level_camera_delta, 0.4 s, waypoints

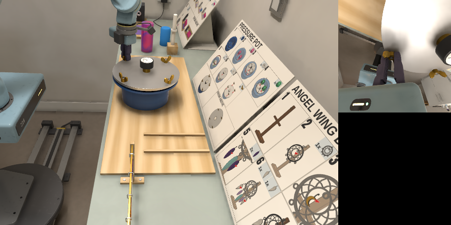R -114 412 853, 0 100 0, 70 0 -71, 14. Base. Camera 549, 5 60 79, 100 -8 0

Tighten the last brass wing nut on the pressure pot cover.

R498500499500535500486 B500500500
